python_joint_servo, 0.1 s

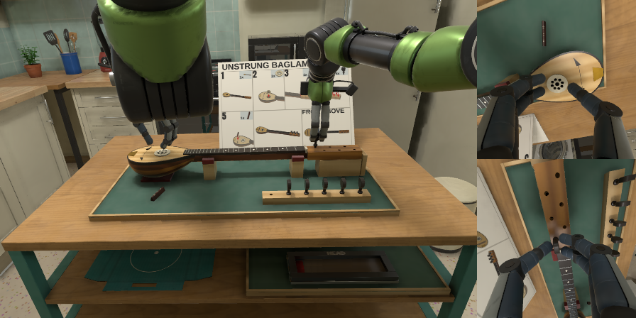R joints -25 24 69 -20 -61 -146, 625 5 1000, -4 0 -100, -100 7 4, 10, tips 0 -15 145, 12 12 146, -12 14 146. L joints 14 20 77 -33 -74 -122, 599 411 1005, 0 0 -100, 35 94 0, 34, tips 0 26 145, 12 -25 146, -12 -25 147. Torso joints 829. Base. Camera -102 162 1289, 90 6 -44, 4 -100 -5
right.servo_j([-0.444, 0.423, 1.209, -0.351, -1.063, -2.543])
right.gripper.move(0.010)
right.move_thumb(0.000, -0.015, 0.145)
right.move_index(0.012, 0.012, 0.146)
right.move_middle(-0.012, 0.014, 0.146)
left.servo_j([0.245, 0.342, 1.340, -0.582, -1.286, -2.124])
left.gripper.move(0.034)
left.move_thumb(0.000, 0.026, 0.145)
left.move_index(0.012, -0.025, 0.146)
left.move_middle(-0.012, -0.025, 0.147)
torso.move(0.829)
base.move(0.000, 0.000, 0.000)

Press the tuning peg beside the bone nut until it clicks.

right.servo_j([-0.445, 0.424, 1.222, -0.343, -1.076, -2.558])
right.gripper.move(0.012)
right.move_index(0.012, 0.015, 0.146)
